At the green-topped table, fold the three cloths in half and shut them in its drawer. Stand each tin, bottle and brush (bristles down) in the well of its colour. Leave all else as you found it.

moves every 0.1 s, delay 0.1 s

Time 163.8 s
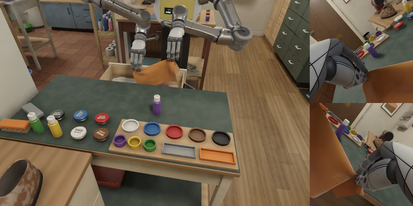C539 R480628483491594466487465407000t519552633i524567634m506563635r489562631e414544542 L521609476498594466520534592000t519449634i525434634m506440636r489442631e612596509

Rt503526486 L501499501499500500500t503473486
Rt503526486 Lt503473486
Rt503526486 Lt503473486
Rt503526486 Lt503473486
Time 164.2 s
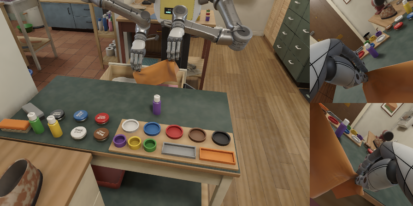C539 R480628483491594467487466407000t519552633i524567634m506563635r489562631e414544542 L521609476498594465520534592000t519449634i525434634m506440636r489442631e612596509

Rt503526486 Lt503473486
Rt503526486 Lt503473486
Rt503526486 Lt503473486
Rt503526486 Lt503473486
Rt503526486 Lt503473486
Rt503526486 Lt503473486
Rt503526486 Lt503473486
Rt503526486 Lt503473486
Rt503526486 Lt503473486
Rt503526486 Lt503473486
Rt503526486 Lt503473486
Rt503526486 Lt503473486
Rt503526486 Lt503473486
Rt503526486 Lt503473486
Rt503526486 Lt503473486
Rt503526486 Lt503473486
Rt503526486 Lt503473486
Rt503526486 Lt503473486
Rt503526486 Lt503473486
Rt503526486 Lt503473486
Rt503526486 Lt503473486
Rt503526486 Lt503473486
Rt503526486 Lt503473486
Rt503526486 Lt503473486
Rt503526486 Lt503473486
Rt503526486 Lt503473486
Rt503526486 Lt503473486
Rt503526486 Lt503473486
Rt503526486 Lt503473486
Rt503526486 Lt503473486
Rt503526486 Lt503473486
Rt503526486 Lt503473486
Rt503526486 Lt503473486
Rt503526486 Lt503473486
Rt503526486 Lt503473486
Rt503526486 Lt503473486
Rt503526486 Lt503473486
Rt503526486 Lt503473486
Rt503526486 Lt503473486
Rt503526486 Lt503473486
Rt503526486 Lt503473486
Rt503526486 Lt503473486
Rt503526486 Lt503473486
Rt503526486 Lt503473486
Rt503526486 Lt503473486
Rt503526486 Lt503473486
Rt503526486 Lt503473486
Rt503526486 Lt503473486
Rt503526486 Lt503473486
Rt503526486 Lt503473486
R501499502501498501500t503526486 L501500502t503473486
R501498502501496501500t503526486 L501501503501500500500t503473486
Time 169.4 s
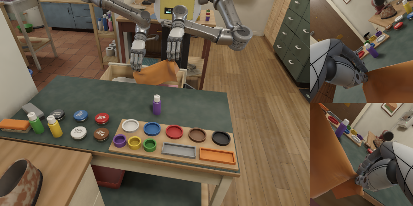C539 R480628483491594467488466407000t519552633i524567634m506563635r489562631e414544542 L521609476498594465520534592000t519449633i525434634m506440636r489442631e612596509

R500497504502493501500t503526486 L501502504503500500500t503473486
R500496505503490501500t503526486 L501504505503500499500t503473486
R500496506504487501500t503526486 L501505506504500499500t503473486
R500495507504485501500t503526486 L502506506504500499500t503473486e501501501
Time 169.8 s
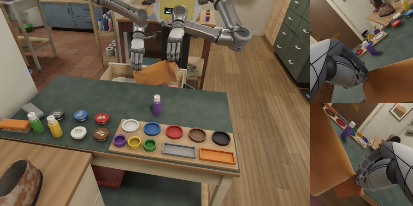C539 R480627485493595469499469405000t519552633i524567634m506563635r489562631e412542545 L522611477498595469521531593000t519449634i525434634m506440636r489442631e612597510

R500495507505484501500t503526486 L502506507505500499500t503473486e502499500
R501495507505484501500t503526486 L502506507505500499500t503473486
R500495507505484501500t503526486 L502507507505500499500t503473486
R500495507505484501500t503525486 L502507507505500499500t503473486
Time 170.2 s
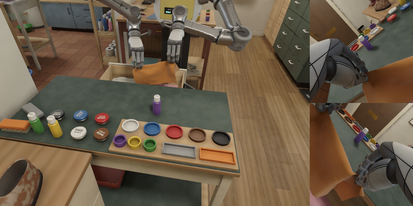C539 R480625487497597474522476406000t519552633i524567634m507563635r489562631e408535551 L522614480500597476521524595000t519449634i525434634m506440636r489442631e612597510

R500495507506484501500t503525486 L502506507505500499500t503473486
R500495507506484501500t503525486 L502506506504500499500t503473486
R501495507505484501500t503525487 L502506506504500499500t503473486
R501495507505484501500t503525487 L502507507505500499500t503473486
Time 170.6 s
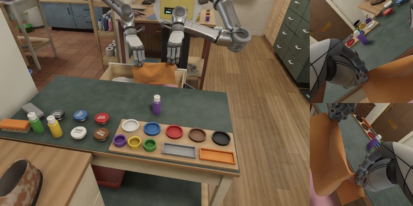C539 R480624490500598482544483412000t519552633i524568634m506563635r489562631e407527555 L523617483501598482521517596000t519449634i525434634m506440636r489442631e612599511

R501495507505485501500t503525487 L502506507505500499500t503473486
R501495505505487501500t503525487 L502505506504500499500t503473486
R501496504504490501500t503525487 L502504505503500499500t503473486
R501497503502493501500t503525487 L502503503502500499500t503473486
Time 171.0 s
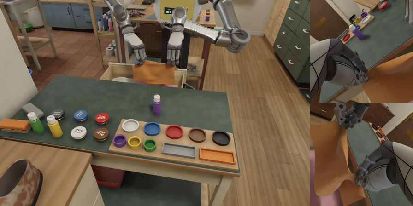C539 R480622493502599488561489422000t519553633i524568634m507563635r489562631e412515554 L523620485503599489522510597000t519449633i525434634m506440636r489442631e612600512

R501498503501496500500t503525487 Lt503473486
R500499502501498500500t503525487 Lt503473486
Rt503525487 Lt503473486
R501500501t503525486 L501499501t503473486
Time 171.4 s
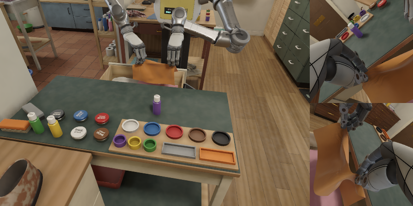C539 R480622494502599490566491425000t519553633i524568635m507563635r489562631e418509553 L523621486503599490522509597000t519449633i525434634m506440636r489442631e612601512

Rt503525486 Lt503473486
Rt503525486 Lt503473486
Rt503525487 Lt503473486
Rt503525487 Lt503473486
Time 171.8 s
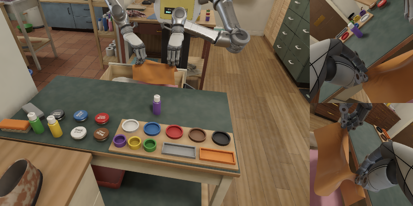C539 R480622494502599490566491425000t519553633i524568635m507563635r489562631e418508552 L523621486503599490522509597000t519449633i525434634m506440636r489442631e612601512

Rt503525487 Lt503473486
Rt503525486 Lt503473486
Rt503525486 Lt503473486
Rt503525486 Lt503473486
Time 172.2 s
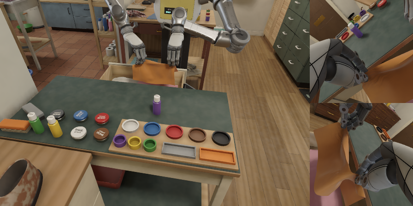C539 R480622494502599490566491425000t519553633i524568635m507563635r489562631e418508552 L523621486503599490522509597000t519449633i525434634m506440636r489442631e612601512

Rt503525487 Lt503473486
Rt503525487 Lt503473486
Rt503525487 Lt503473486
Rt503525486 Lt503473486
Rt503525486 Lt503473486
Rt503525486 Lt503473486
Rt503525487 Lt503473486
Rt503525487 Lt503473486
R501500501500500501500t503525487 Lt503473486
R500501499499500504500t503525486 L499500498499500500500t503473486
R499502496499500507500t503525486 L497502495497500500500t503473486
R496504493497500506500t503525486 L495505491495500501500t503473486
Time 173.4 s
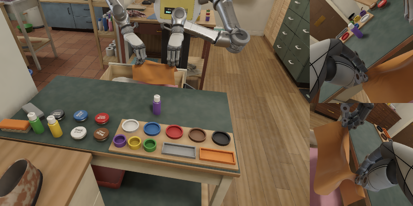C539 R479622493500599489566492425000t519553633i524568635m507563635r489562631e419508552 L523621485504599490522509597000t519449633i525434634m506440636r489442631e611601512

R494505490495500503500t503525487 L493507488493500501500t503473486
R492509489494500501500t503525487 L492510488492500501500t503473486
R492511489493500501500t503525487 L492513488492501502500t503473486
R493513490493500501500t503525486 L494516488493501502500t503473486
